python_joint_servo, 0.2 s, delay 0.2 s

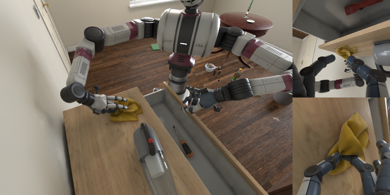R joints 100 38 64 59 -41 -93 -102, 551 -266 218, -42 44 -80, -31 76 58, 0, tips 0 -9 145, 23 78 145, 0 8 147, -23 77 145. L joints 85 57 96 116 -63 -50 -132, 465 77 289, 0 -76 -64, 100 0 0, 24, tips 0 22 145, 23 -103 129, 0 -20 146, -23 -101 131. Torso joints 243. Camera 962 45 826, -65 -21 -73, -31 95 0
right.servo_j([1.740, 0.670, 1.120, 1.038, -0.715, -1.619, -1.784])
right.gripper.move(0.000)
right.move_thumb(0.000, -0.009, 0.145)
right.move_index(0.023, 0.078, 0.145)
right.move_middle(0.000, 0.008, 0.147)
right.move_ring(-0.023, 0.077, 0.145)
left.servo_j([1.491, 0.988, 1.671, 2.019, -1.096, -0.879, -2.308])
left.gripper.move(0.024)
left.move_thumb(0.000, 0.022, 0.145)
left.move_index(0.023, -0.103, 0.129)
left.move_middle(0.000, -0.020, 0.146)
left.move_ring(-0.023, -0.101, 0.131)
torso.move(0.243)

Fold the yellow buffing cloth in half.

right.servo_j([1.937, 0.659, 1.046, 1.291, -0.873, -1.535, -1.515])
right.move_thumb(0.000, 0.018, 0.128)
right.move_middle(0.000, -0.033, 0.117)
left.servo_j([1.491, 0.987, 1.671, 2.018, -1.096, -0.879, -2.308])
left.gripper.move(0.045)
left.move_thumb(0.000, 0.032, 0.145)
left.move_middle(0.000, -0.030, 0.146)
left.move_ring(-0.023, -0.103, 0.128)
